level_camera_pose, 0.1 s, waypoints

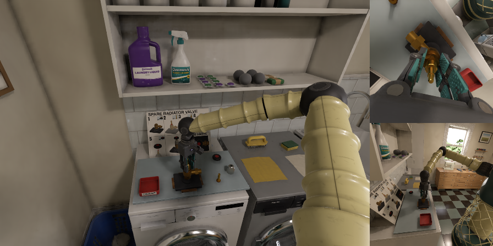R 13 626 679, 1 100 0, -78 0 -63, 30. Camera 760, 0 49 87, 100 0 0
R503656420501600500422500437030

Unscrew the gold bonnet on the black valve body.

R503656420500600500423500436020
